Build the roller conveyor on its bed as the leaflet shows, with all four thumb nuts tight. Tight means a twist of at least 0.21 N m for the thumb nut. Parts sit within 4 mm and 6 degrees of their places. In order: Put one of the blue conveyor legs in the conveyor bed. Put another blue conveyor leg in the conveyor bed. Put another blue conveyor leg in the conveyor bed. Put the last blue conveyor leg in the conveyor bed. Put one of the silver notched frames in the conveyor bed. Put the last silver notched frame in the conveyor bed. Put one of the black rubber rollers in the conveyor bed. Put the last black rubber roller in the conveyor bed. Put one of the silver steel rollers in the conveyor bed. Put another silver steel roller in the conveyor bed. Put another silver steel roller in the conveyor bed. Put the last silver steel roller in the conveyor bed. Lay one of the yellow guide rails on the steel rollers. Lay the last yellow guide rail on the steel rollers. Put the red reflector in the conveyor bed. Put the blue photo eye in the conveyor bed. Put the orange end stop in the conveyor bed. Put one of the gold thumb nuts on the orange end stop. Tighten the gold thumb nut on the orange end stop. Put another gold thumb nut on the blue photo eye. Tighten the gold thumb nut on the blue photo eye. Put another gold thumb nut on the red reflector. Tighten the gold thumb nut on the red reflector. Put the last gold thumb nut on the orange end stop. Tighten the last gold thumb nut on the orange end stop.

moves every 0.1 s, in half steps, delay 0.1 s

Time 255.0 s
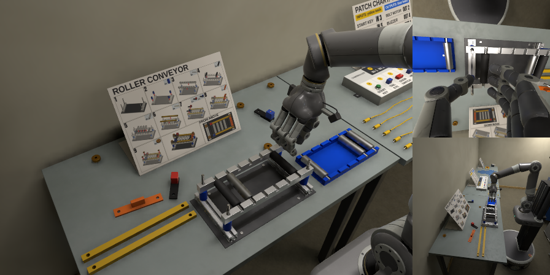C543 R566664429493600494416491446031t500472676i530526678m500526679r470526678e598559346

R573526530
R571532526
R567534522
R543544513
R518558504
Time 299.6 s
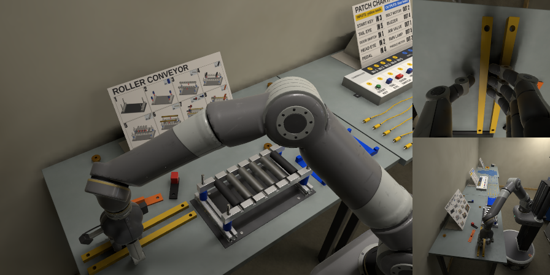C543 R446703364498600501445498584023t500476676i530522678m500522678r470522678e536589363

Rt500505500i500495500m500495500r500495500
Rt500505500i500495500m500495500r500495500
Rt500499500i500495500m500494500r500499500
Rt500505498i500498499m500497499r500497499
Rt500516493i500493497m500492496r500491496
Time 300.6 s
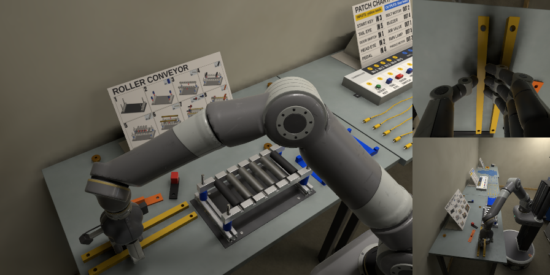C543 R446703364498600501446498584012t500481675i530516678m500516678r470517678e536589363

R500484500
R500480500
R500476500
R500476500
R502482501
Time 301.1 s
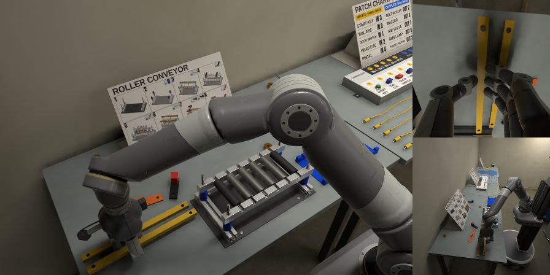C543 R446697364498600501445498584012t500481675i530516678m500516678r470517678e538587362

hold
hold
R500498500
hold
R502484501
R502458504
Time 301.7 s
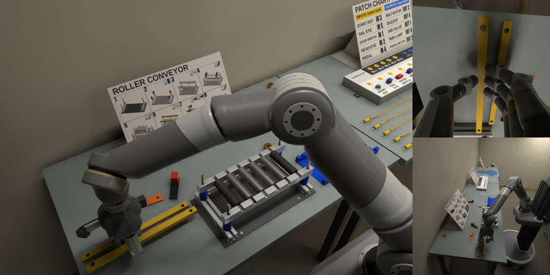C543 R447695364498600501446498584012t500481675i530516678m500516678r470517678e538586362

R503438505
R505436504
R503438502
R503436502
R509438505501502498500
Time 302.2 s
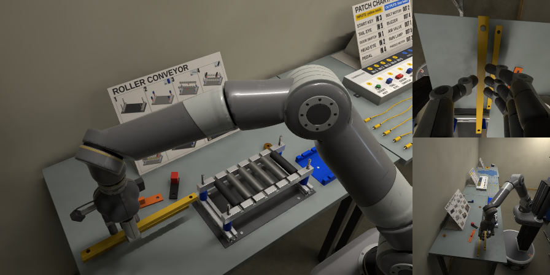C543 R447678365498600501445498584012t500481675i530516678m500516678r470517678e544581360

R514446508
R517450511501502498500
R520452513e520486503
R529464518500502497500
R545484527
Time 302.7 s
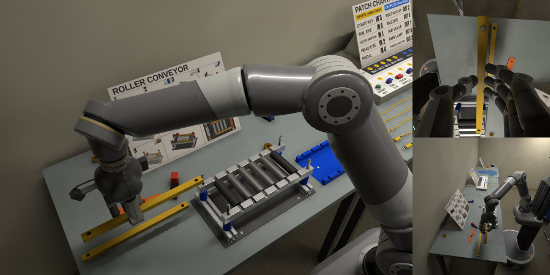C543 R453664369499600501447498585012t500481675i530516678m500516678r470517678e550576359

R556496536
R563498539500500500500
R563500539
R562500538
R559498538
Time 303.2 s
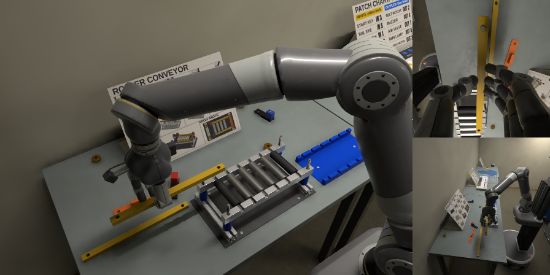C543 R469664379498600501447498585012t500481675i530516678m500516678r470517678e564569359

R559498541
R561498543
R564498542
R564500542
R562502541
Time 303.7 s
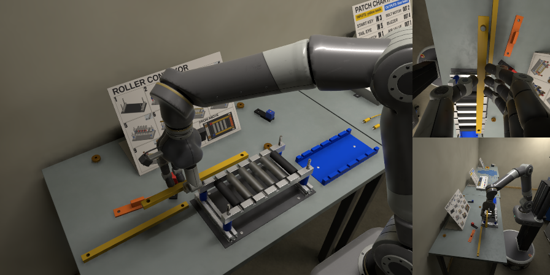C543 R486664391498600501447498585012t500481675i530516678m500516678r470517678e575564356

R559502541
R558500540
R559500538
R562500538
R560500540t500527487
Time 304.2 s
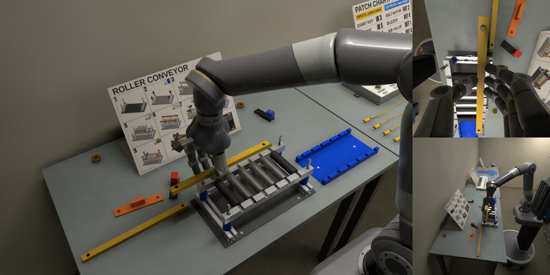C543 R503664402498600501447498585012t500481675i530516678m500516678r470517678e584561353

R560500540
R551502532
R534504522
R521508512
R517508511
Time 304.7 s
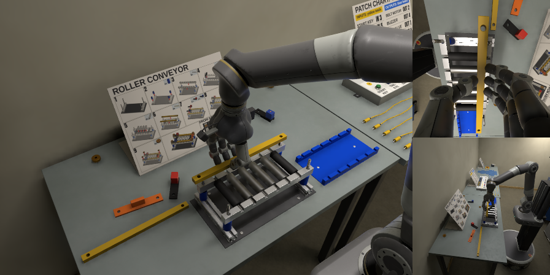C543 R515666409499600501447498585012t500481675i530516678m500516678r470517678e588560351

R519506512
R520508513
R515506510
hold
hold
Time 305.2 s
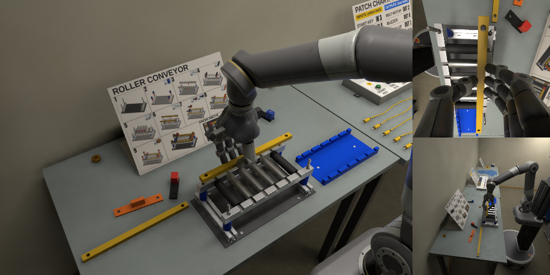C543 R519667412499600501447498585012t500481675i530516678m500516678r470517678e588560351

R500500500
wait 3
R496500505
R494502511
R493504515
R495502513
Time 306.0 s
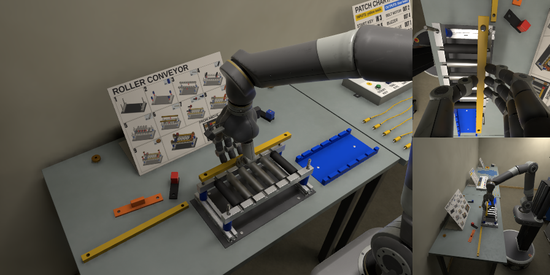C543 R518668414499600501447498585012t500481675i530516678m500516678r470517678e587560353

R493500512
R491500511
hold
hold
hold
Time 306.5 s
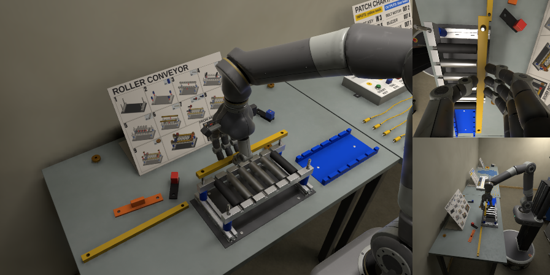C543 R516668416499600501447498585012t500481675i530516678m500516678r470517678e586561355

hold
R499500502499498502500
hold
R502500501
hold
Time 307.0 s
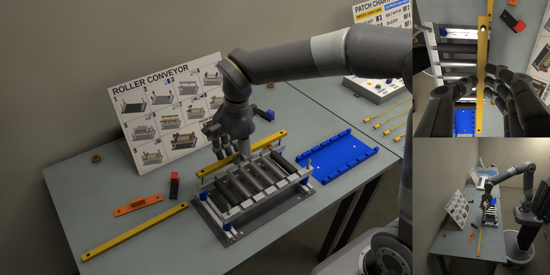C543 R516668416498600501446498584012t500481675i530516678m500516678r470517678e586561355

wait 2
R500500500
R500502500
R500504500
R500506500
R500506500
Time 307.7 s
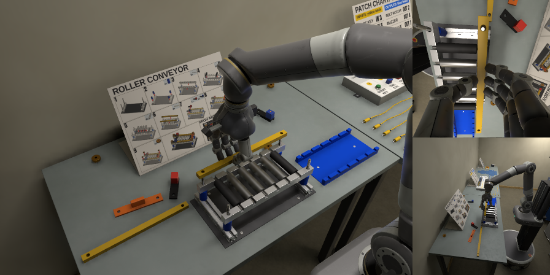C543 R516669417498600501446498584012t500481675i530516678m500516678r470517678e586561355

R501504498
R501504498
hold
R500502500
hold
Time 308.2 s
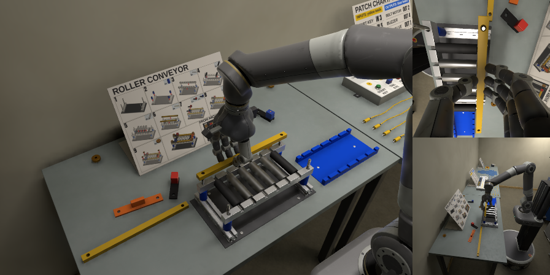C543 R516670416498600501446498584012t500481675i530516678m500516678r470517678e586561356

hold
hold
R500504500
R500510500i500485493m500484493
R500514500
R500516500
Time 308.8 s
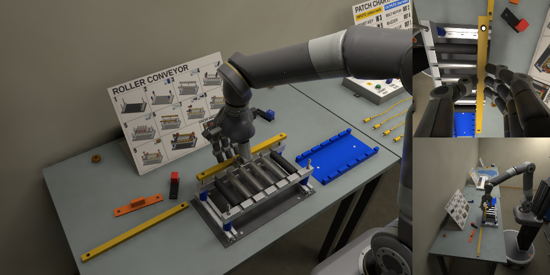C543 R516672416498600501446498584012t500481675i530516677m500516678r470517678e585562356

R500514500
R500514500
R502514501
R502514501
R500510500
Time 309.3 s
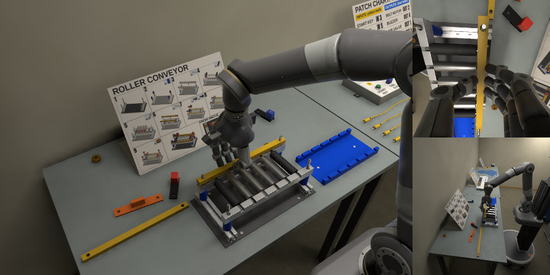C543 R516676417498600501446498584012t500481675i530516677m500516678r470517678e584562358

R500508500
R500506500
R500506500
hold
hold
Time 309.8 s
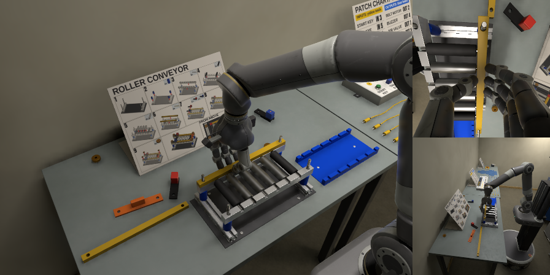C543 R516678417498600501446498584012t500481675i530516677m500516678r470516678e584562359

hold
R500504500t500520491i500489495m500488495r500488495
Rt500507498i500496499m500496499r500496499
Rt500499500i500501500m500501500r500501500
Rt500498500i500502500m500502500r500502500
Rt500497500i500503500m500503500r500503500
R500504500t500496500i500504500m500504500r500504500
